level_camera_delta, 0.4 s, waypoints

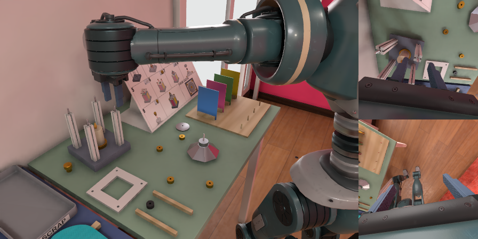R 580 231 910, 0 100 0, 99 0 15, 110. L -203 421 743, 0 100 0, 77 0 -63, 46. Base. Camera 614, 0 55 83, 100 0 0

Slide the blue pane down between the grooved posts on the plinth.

L504499501500500500497 B500500500
